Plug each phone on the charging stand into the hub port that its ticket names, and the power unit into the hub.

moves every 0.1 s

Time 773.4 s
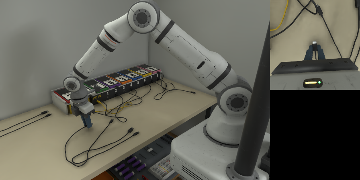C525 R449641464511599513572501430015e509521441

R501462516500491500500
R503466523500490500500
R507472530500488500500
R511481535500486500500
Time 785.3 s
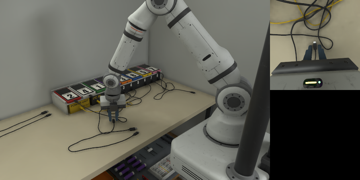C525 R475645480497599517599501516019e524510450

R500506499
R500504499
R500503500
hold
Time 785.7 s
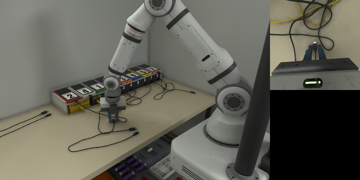C525 R475647479497599517599501516019e523511450

hold
R500500500500500500481
hold
hold
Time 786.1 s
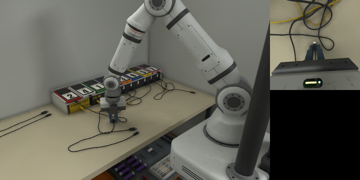C525 R475647479496599517599501516012e523511450

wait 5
R500501500
hold
hold
R501497501
R502493501500499500500
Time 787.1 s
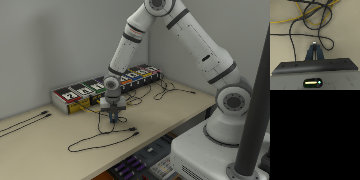C525 R475647479497599517599501516011e523511450

R503484502
R504477503500498500500
R505471505500497500500
R506470507500496500500
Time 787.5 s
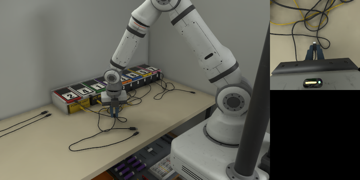C525 R477639481496599517598501519011e529506449

R510471512500496500500
R515476518500495500500
R518482523500494500500
R518488526500494500500
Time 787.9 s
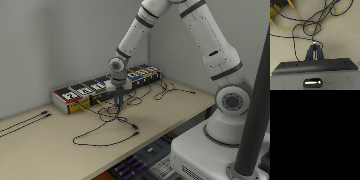C525 R482629487494599516597501526011e538500449

R519491527500494500500
R519492528500494500500
R519492529501494500500
R519493529501494499500
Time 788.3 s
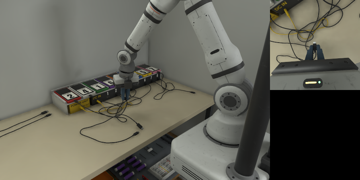C525 R490626498493599516594502534011e544498453

R518494530501494499500
R517495531500494500500
R515496532500494500500
R512497533500494500500
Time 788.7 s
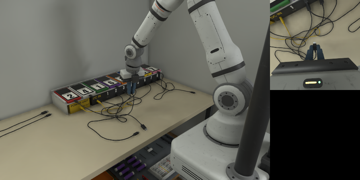C525 R496624510492599515591501542011e548498458

R510498534500495500500
R510500534500495500500
R510501534500494500500
R508501534501494500500
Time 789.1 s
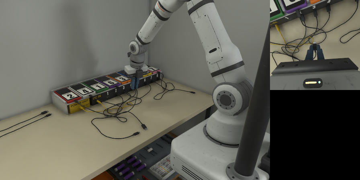C525 R500623522491599514588501548011e549501465

R507502534501494500500
R506503534501494500500
R503505534500494500500
R498508534500494500500
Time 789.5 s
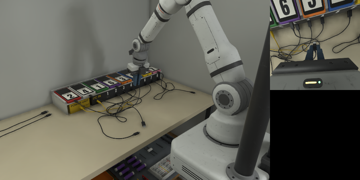C525 R503625538489598514583501556011e549505473

R492512531500494499500
R487513529501494500500
R484511524501494500500
R484508520500494500500
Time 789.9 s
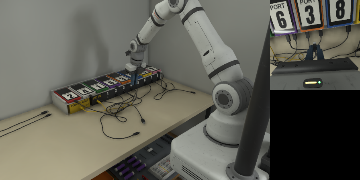C525 R498629549489599513578501563011e546513482

R487505514500495500500
R492503508
R496501503
hold
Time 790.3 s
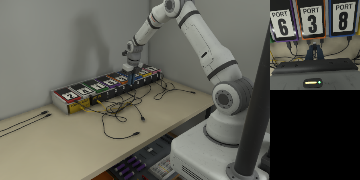C525 R495631553488599512575501566011e543517485

hold
R500499500500499500500
hold
hold
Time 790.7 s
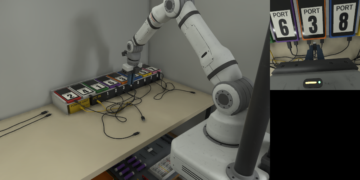C525 R494631553488599512574501567011e543517485

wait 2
R500500500
R499500502
R498500503
R498500503500501500500
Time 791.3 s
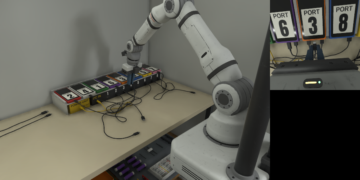C525 R494631554488599512574501567011e543517485

R499499502
R499499502
R498499501
R498500501
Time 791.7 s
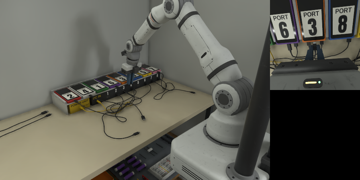C525 R493631555488599512575501566011e543518486

R498500501
R498500502
R498500502
R498500502
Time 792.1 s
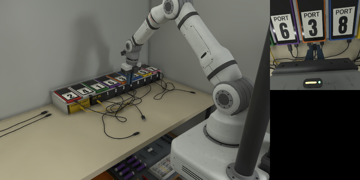C525 R493631555488599512575501566011e542518486

R498501502
R498501503
R497501503
hold
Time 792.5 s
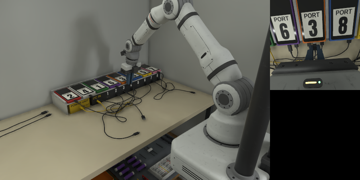C525 R493631555488599512575501566011e542519486

R497501503
R497501504
hold
R496500505
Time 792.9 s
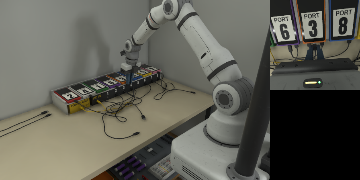C525 R492631556489599511575501566011e542519486

hold
R496500505
hold
hold
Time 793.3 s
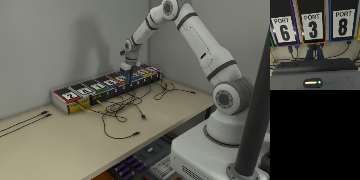C525 R492631556489599511575501566011e542520487

hold
hold
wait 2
R499500502
R500500501
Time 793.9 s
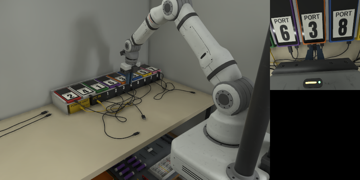C525 R492631556489599511575501566011e542520487

R500500500
R501500499
hold
hold
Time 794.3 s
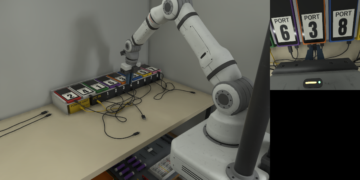C525 R492631556488599512575501566011e542519486

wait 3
R500500500500500500514
R500500500500500500513
hold
hold
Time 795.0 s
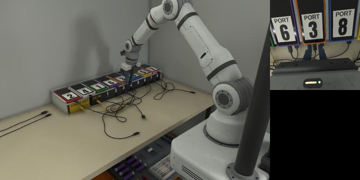C525 R492631556488599512575501566024e542519486

hold
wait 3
R501495499500500500504
R503490498500499500500
R504486493500495500500
